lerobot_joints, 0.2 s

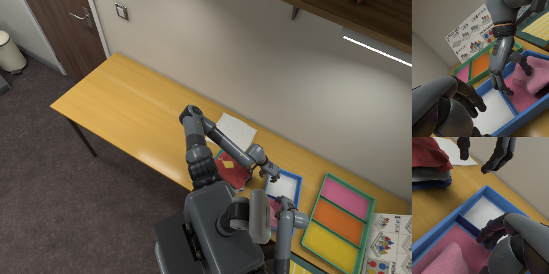R joints 18 26 -46 108 33 -65 6, 477 7 866, -10 1 -100, 63 78 -5, 62, tips 17 8 124, 27 86 125, 6 86 124, -16 86 121. L joints 18 81 -50 134 41 -31 28, 467 163 957, 10 -9 -99, -72 68 -14, 37, tips 17 -20 123, 26 -73 124, 6 -73 124, -15 -73 121. Torso joints 738. Base. Camera -136 -54 2115, 29 42 -86, 91 -40 11
{"right_j1.pos": 18.4, "right_j2.pos": 26.1, "right_j3.pos": -46.3, "right_j4.pos": 108.3, "right_j5.pos": 33.1, "right_j6.pos": -65.5, "right_j7.pos": 5.9, "right_grip.pos": 64, "right_thumb_x.pos": 16.7, "right_thumb_y.pos": 7.6, "right_thumb_z.pos": 123.8, "right_index_x.pos": 27.1, "right_index_y.pos": 85.6, "right_index_z.pos": 124.7, "right_middle_x.pos": 5.6, "right_middle_y.pos": 86.0, "right_middle_z.pos": 124.4, "right_ring_x.pos": -16.1, "right_ring_y.pos": 85.8, "right_ring_z.pos": 121.0, "left_j1.pos": 18.0, "left_j2.pos": 80.8, "left_j3.pos": -49.6, "left_j4.pos": 133.7, "left_j5.pos": 40.7, "left_j6.pos": -31.0, "left_j7.pos": 28.0, "left_grip.pos": 38, "left_thumb_x.pos": 16.6, "left_thumb_y.pos": -20.0, "left_thumb_z.pos": 123.4, "left_index_x.pos": 25.9, "left_index_y.pos": -72.7, "left_index_z.pos": 124.5, "left_middle_x.pos": 5.6, "left_middle_y.pos": -73.5, "left_middle_z.pos": 124.4, "left_ring_x.pos": -15.0, "left_ring_y.pos": -73.5, "left_ring_z.pos": 120.8, "t1.pos": 738.1, "forward.pos": 0.0, "left.pos": 0.0, "turn_left.pos": 0.0}

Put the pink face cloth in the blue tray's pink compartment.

{"right_j1.pos": 19.9, "right_j2.pos": 25.5, "right_j3.pos": -46.8, "right_j4.pos": 107.1, "right_j5.pos": 33.8, "right_j6.pos": -68.3, "right_j7.pos": 6.7, "right_grip.pos": 74, "right_thumb_x.pos": 16.8, "right_thumb_y.pos": 2.4, "right_thumb_z.pos": 123.5, "right_index_x.pos": 27.9, "right_index_y.pos": 89.8, "right_index_z.pos": 124.7, "right_middle_x.pos": 5.6, "right_middle_y.pos": 89.9, "right_middle_z.pos": 124.4, "right_ring_x.pos": -16.9, "right_ring_y.pos": 90.1, "right_ring_z.pos": 121.0, "left_j1.pos": 18.0, "left_j2.pos": 80.8, "left_j3.pos": -49.6, "left_j4.pos": 133.7, "left_j5.pos": 40.7, "left_j6.pos": -31.1, "left_j7.pos": 28.0, "left_grip.pos": 38, "left_thumb_x.pos": 17.2, "left_thumb_y.pos": -20.0, "left_thumb_z.pos": 122.8, "left_index_x.pos": 26.0, "left_index_y.pos": -72.9, "left_index_z.pos": 124.5, "left_middle_x.pos": 5.6, "left_middle_y.pos": -73.4, "left_middle_z.pos": 124.5, "left_ring_x.pos": -15.1, "left_ring_y.pos": -73.4, "left_ring_z.pos": 120.8, "t1.pos": 738.1, "forward.pos": 0.0, "left.pos": 0.0, "turn_left.pos": 0.0}
